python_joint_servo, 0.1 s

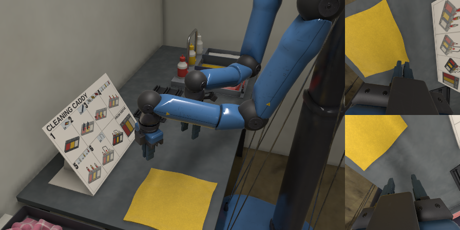R joints -44 8 98 -5 -106 2, 381 49 967, 5 -7 -100, 65 -75 9, 47. L joints -3 13 90 4 -99 44, 531 177 963, 6 -7 -100, 65 -76 9, 8. Torso joints 831. Base. Camera 451 1037 1708, 0 -83 -56, -100 0 0
right.servo_j([-0.770, 0.134, 1.707, -0.093, -1.849, 0.032])
right.gripper.move(0.047)
left.servo_j([-0.056, 0.232, 1.567, 0.065, -1.732, 0.776])
left.gripper.move(0.008)
torso.move(0.831)
base.move(0.000, 0.000, 0.000)

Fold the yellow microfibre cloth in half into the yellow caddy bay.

right.servo_j([-0.768, 0.130, 1.713, -0.092, -1.849, 0.031])
left.servo_j([-0.060, 0.231, 1.570, 0.062, -1.733, 0.779])
left.gripper.move(0.009)
base.move(-0.001, 0.020, 0.102)
